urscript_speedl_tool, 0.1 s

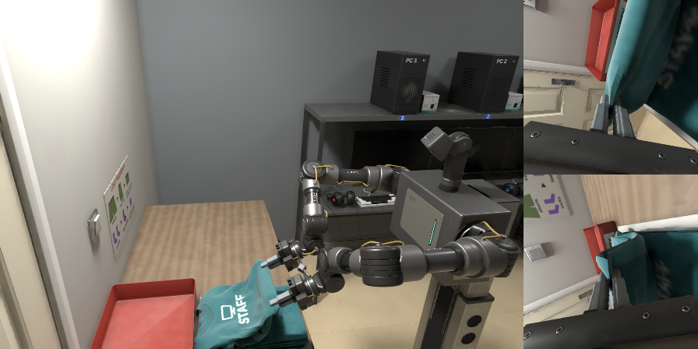R 29 848 1093, -89 44 -15, 43 90 6, 8. L 60 846 895, -89 44 -13, 43 90 7, 8. Base. Camera 1025, 1 39 92, 100 -2 0

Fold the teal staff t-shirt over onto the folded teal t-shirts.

speedl(in_tool([0.004, 0.170, -0.051, 0.00, 0.00, 0.00]), a=5) # right
rq_move(243) # right
speedl(in_tool([0.003, 0.161, -0.047, 0.00, 0.00, 0.00]), a=5) # left
rq_move(242) # left
set_base([0.000, 0.000, 0.00])
